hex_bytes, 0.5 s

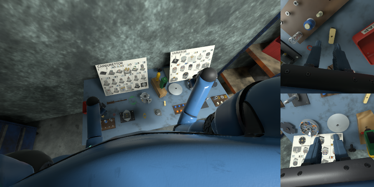R 365 643 394, 14 94 30, -96 20 -17, 30. L -299 857 265, 0 100 0, -78 0 62, 30. Base. Camera 931, 0 89 46, 100 0 0

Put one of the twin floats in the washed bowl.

800800800800800800AE68798838F78107F6767AD8800800800
